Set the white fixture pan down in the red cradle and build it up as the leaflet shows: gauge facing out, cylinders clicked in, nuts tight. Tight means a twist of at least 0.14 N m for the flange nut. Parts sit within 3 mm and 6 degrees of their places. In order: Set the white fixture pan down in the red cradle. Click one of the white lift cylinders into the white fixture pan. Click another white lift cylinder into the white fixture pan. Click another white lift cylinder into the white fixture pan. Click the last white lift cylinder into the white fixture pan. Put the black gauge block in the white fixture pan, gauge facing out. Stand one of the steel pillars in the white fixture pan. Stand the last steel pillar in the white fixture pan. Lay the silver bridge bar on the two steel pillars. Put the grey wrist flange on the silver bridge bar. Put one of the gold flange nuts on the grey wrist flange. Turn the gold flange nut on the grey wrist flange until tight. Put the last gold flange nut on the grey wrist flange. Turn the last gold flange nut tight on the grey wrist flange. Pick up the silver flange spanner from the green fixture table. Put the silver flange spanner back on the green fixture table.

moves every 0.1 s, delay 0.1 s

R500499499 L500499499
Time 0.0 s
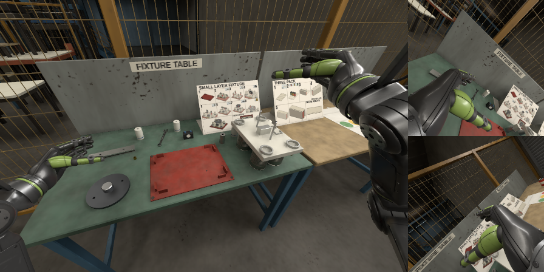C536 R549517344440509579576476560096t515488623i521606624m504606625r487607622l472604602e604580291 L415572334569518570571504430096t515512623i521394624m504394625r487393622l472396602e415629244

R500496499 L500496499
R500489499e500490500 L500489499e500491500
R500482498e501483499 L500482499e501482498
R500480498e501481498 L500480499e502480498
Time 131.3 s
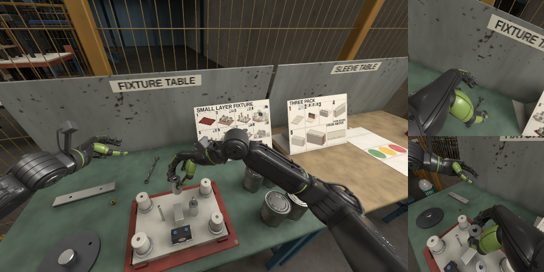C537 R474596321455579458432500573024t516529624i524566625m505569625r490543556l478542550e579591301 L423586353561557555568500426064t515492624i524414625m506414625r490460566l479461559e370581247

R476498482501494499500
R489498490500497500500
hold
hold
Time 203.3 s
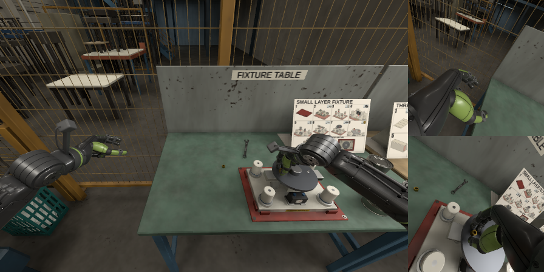C536 R572610347501600499512501599021t515529624i524564626m506565626r490540558l478541552e621580269 L422586353561557555567500426063t515492624i524414626m506414625r490460566l479461559e373589248

R501499500500451501500t500507500i499494500m501494500r500500505l501499506
R501499500500453501500t500506500
R501498499500453501500t500505500i500494500m500494500
R501498499500451501500t500505500i500494500m500494500
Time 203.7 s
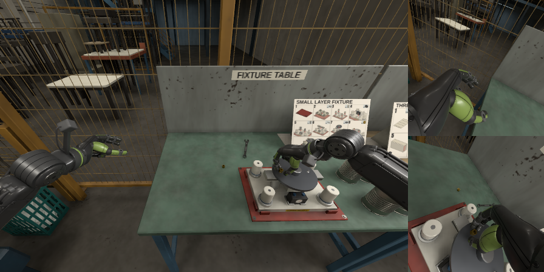C536 R573610347501600499442501582014t515532624i524561626m507561626r490540565l479539559e624576264 L422586354561557555567500426063t515492624i524414626m506414625r490460566l479461559e373589248

R501499499500449501500i500494500m500499499
R500500499500447500500t500505500i500499499
R500499499500450500500t500502499i499495498m499496498
R500499499500486500500t501508497i499494498m499491498r500500499l500500498
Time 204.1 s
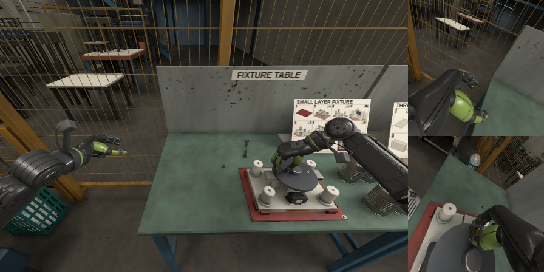C536 R573610347500600500402500520008t515536625i524558626m507560626r490540566l479539560e617579276 L422586354561557555567500426063t515492624i524414626m506414625r490460566l479461559e373589248

R500499498500530499500t501514494i498491497m499489496r500500497
R501499497501550499500t501515494m500493497l501500497
R501499497501553500500t501517494i498492497m500492497r500500497
R500498498501551501500m500491496r500500497l501500497
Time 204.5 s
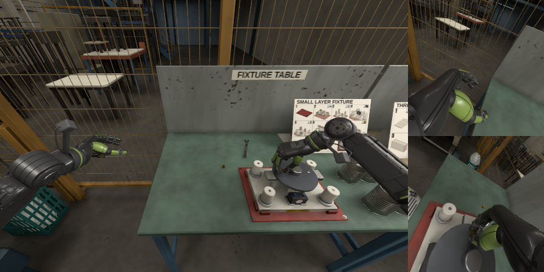C537 R573610347501600500408501539004t515537624i524555625m506557625r490540563l479539558e620579271 L422586353561557555567500426063t515492624i524414626m506414625r490460566l479461559e373589248

R499499499501548501500t502515495i498491497r500500497
R499499499501547500500r500500497l500500498
R499499499501547500500r500500497l500500498
R499499500501548500500
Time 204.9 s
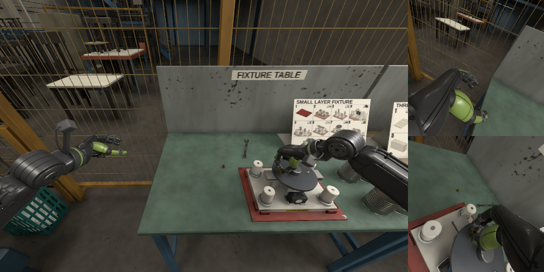C536 R573610347501600500459500591003t515538624i525555626m506557626r491540560l479539555e624576263 L422586354561557555567500426063t515492624i524414626m506414625r490460566l479461559e373589248

R499499500500551501500r499501498l500501498
R499499500500554501500t501511496i498494498m500494497r500501499
R499499501500555500500t500503499i499498499m500498499r500500501l500500501
R499498500500545500500t500499500i500502500m500502500e471510535
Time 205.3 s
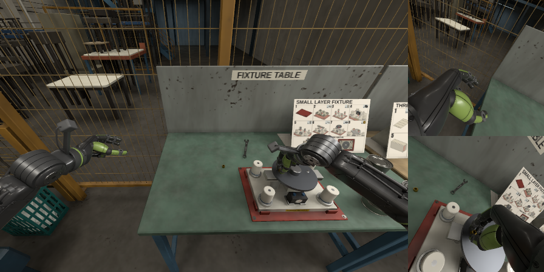C536 R573610347500600500533500594004t515537624i525555626m506556625r490540557l479540552e618582272 L422586354561557555567500426063t515492624i524414626m506414625r490460566l479461559e373590248

R500498499500504499500t500498500i500504500m500504500e500493504
R501499499500465499500t501496500i500507500m500506500e524483475
R502499497499448500500t501493500i500509500m500508500r500500502l500499502
R502499497499445501500t500493500i500506500m500506500l500499504
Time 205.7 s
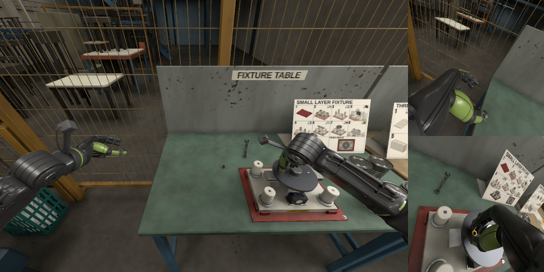C537 R573610347501600500544499590011t515534624i524559625m506561626r491540559l479540554e617582274 L422586353561557555567500426063t515492624i524414626m506414625r490460566l479461559e373590247

R501499499500448501500t500497500m500502500r499501504
R500499500500451501500t500504500i499497500m500497500r499500506l500500504
R500498500500454501500t500506500i499495500m500494500
R501498500501454501500t500506500i500495500m500494500
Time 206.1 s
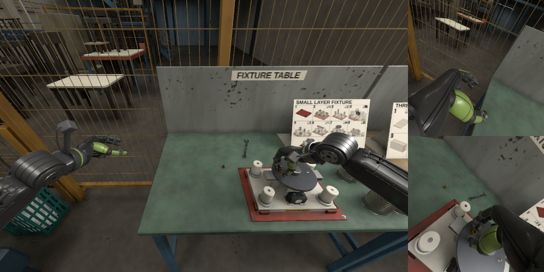C536 R573611347501600499468501595021t515529624i524564625m506565626r490540563l478539558e624576264 L422586354561557555567500426063t515492624i524414626m506414625r490460566l479461559e373590248

R501498499501453501500t500505500i500495500m500494500
R501498499500451501500t500504500i500495500m500494500
R501499499500448500500t500504500i500494500m500499499
R501499500500445500500t500501499i500498499m500497498
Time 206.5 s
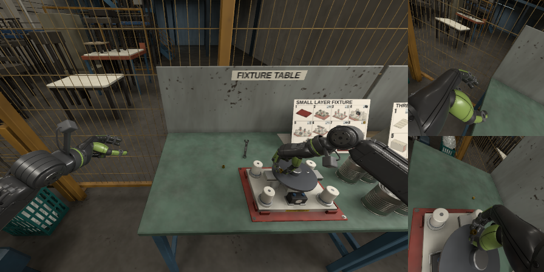C536 R573610347501600500414501552009t515536625i524559626m506559627r490540566l478539560e622577269 L422586354561557555567500426063t515492624i524414626m506414625r490460566l479461559e373590248

R500499499500459500500t500508497i499495497m500495497r500500498l501500499
R500499498500500500500t501513495i498493497m500492497r500500497l501500497
R500498498500538499500t501517494i498492497m500492497
R501498497501551499500t501514495i498494498m500494498r500500497l501501497
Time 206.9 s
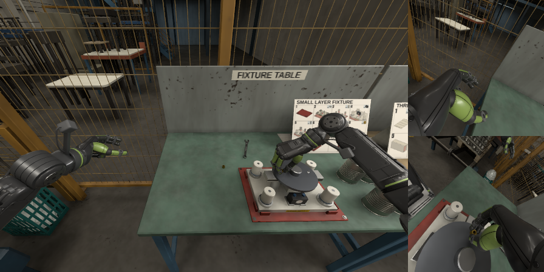C537 R573610347500600500400500508005t515537624i524556625m506557625r490540565l479539559e616579277 L422586353561557555567500426063t515492624i524414626m506414625r490460566l479461559e373589247

R500498497501552500500t502515494i498493497m500492496r500500497l501501497
R499498498501550501500i498492497
R498499499501548501500t502514495r500500497l500500498
R498498499501547501500l500500498
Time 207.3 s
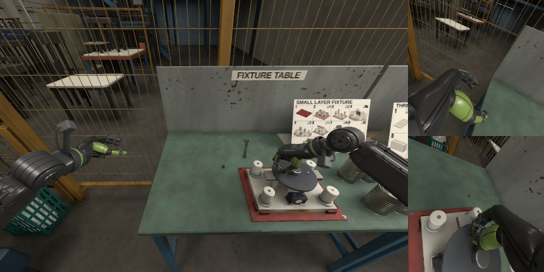C536 R573610347501600500433501574004t515539623i524557625m506558626r490540561l479540555e624576264 L422586353561557555567500426063t515492624i524414626m506414625r490460566l479461559e373590248

R498498499501547500500r500501497l500500498e495509506
R498498500500550500500
R499498500501552500500r500501498l500501498
R499498501502545500500
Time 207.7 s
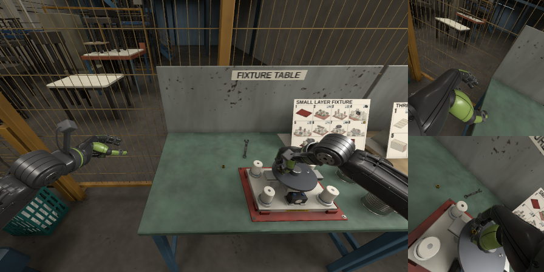C536 R573610347500600499499501600004t515538624i524557625m506557625r490540558l478540553e622579266 L422586354561557555567500426063t515492624i524414626m506414625r490460566l479461559e373590248

R499498501501524500500
R500497500m499493497r500501499l500501499
hold
hold
